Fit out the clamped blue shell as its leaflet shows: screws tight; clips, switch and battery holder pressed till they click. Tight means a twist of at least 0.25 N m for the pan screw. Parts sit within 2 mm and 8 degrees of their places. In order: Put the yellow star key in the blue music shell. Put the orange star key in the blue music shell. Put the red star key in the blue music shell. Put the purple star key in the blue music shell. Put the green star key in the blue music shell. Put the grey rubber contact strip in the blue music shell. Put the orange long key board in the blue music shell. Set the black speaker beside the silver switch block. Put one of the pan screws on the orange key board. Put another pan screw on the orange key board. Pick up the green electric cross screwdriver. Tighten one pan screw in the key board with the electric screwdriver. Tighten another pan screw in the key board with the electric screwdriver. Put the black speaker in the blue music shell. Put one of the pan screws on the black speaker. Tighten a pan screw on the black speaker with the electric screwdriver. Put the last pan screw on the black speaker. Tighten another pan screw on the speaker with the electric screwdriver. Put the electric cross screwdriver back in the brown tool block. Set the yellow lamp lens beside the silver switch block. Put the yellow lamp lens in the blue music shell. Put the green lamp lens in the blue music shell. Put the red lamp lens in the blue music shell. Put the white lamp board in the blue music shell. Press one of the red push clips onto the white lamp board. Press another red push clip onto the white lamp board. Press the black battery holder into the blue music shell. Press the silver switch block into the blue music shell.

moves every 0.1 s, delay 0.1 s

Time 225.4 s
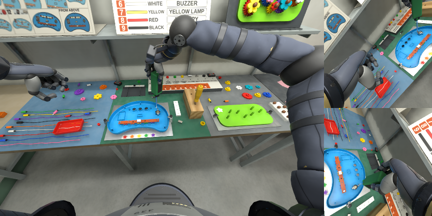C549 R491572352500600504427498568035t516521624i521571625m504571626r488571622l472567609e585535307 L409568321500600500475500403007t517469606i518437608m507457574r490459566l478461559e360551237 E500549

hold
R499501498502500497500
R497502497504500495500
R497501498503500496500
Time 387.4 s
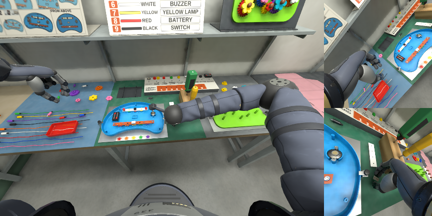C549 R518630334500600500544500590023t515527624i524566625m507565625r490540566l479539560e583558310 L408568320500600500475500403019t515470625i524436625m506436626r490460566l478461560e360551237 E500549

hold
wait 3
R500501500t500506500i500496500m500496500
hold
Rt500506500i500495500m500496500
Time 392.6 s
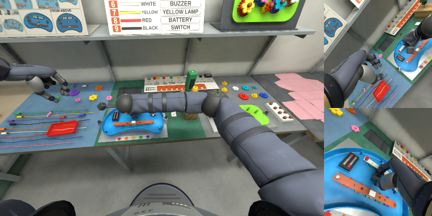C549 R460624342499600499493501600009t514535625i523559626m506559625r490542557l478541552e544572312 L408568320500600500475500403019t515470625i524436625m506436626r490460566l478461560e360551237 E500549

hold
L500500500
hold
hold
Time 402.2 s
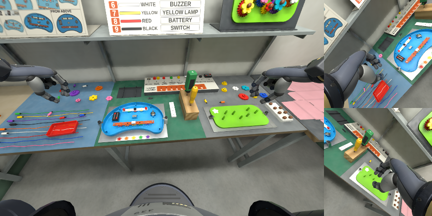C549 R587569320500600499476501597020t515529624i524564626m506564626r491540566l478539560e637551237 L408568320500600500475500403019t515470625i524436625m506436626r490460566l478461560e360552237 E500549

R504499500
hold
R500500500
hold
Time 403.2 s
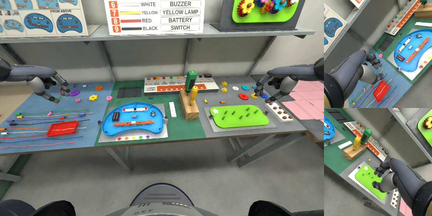C549 R589568319500600499476501597020t515529624i524564626m506564626r491540566l478539560e637551236 L408568320499600500475500403019t515470625i524436625m506436626r490460566l478461560e360551237 E500549

done
